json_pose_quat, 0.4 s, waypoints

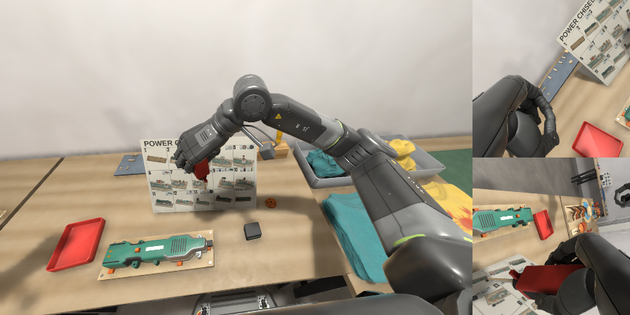R 369 64 309, 39 22 -89, -50 86 -1, 36, tips 16 21 124, 22 72 126, 4 72 125, -12 72 122, -28 67 109. L 266 489 383, 0 0 -100, -91 42 -1, 0, tips 16 -43 106, 20 -49 107, 7 -43 68, -10 -41 61, -21 -40 55. Base. Head -6 46. Camera 70 -5 630, 69 -7 -72, -10 -100 0
{"right": {"position": [0.369, 0.064, 0.309], "rotation": [0.223, -0.254, 0.940, 0.057], "gripper": 0.036, "thumb": [0.016, 0.021, 0.124], "index": [0.022, 0.072, 0.126], "middle": [0.004, 0.072, 0.125], "ring": [-0.012, 0.072, 0.122], "little": [-0.028, 0.067, 0.109]}, "left": {"position": [0.266, 0.489, 0.383], "rotation": [0.001, -0.537, 0.843, -0.003], "gripper": 0.000, "thumb": [0.016, -0.043, 0.106], "index": [0.020, -0.049, 0.107], "middle": [0.007, -0.043, 0.068], "ring": [-0.010, -0.041, 0.061], "little": [-0.021, -0.040, 0.055]}, "base": [0.000, 0.000, 0.000], "head": [-0.100, 0.800]}

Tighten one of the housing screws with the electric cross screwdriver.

{"right": {"position": [0.366, 0.115, 0.307], "rotation": [0.224, -0.282, 0.931, 0.065], "gripper": 0.022, "thumb": [0.017, 0.057, 0.111], "index": [0.020, 0.051, 0.120], "middle": [0.004, 0.061, 0.122], "ring": [-0.012, 0.067, 0.121], "little": [-0.026, 0.066, 0.109]}, "left": {"rotation": [0.000, -0.537, 0.843, -0.002], "thumb": [0.019, -0.049, 0.102], "index": [0.021, -0.044, 0.104]}, "base": [0.000, 0.000, 0.001], "head": [-0.098, 0.799]}
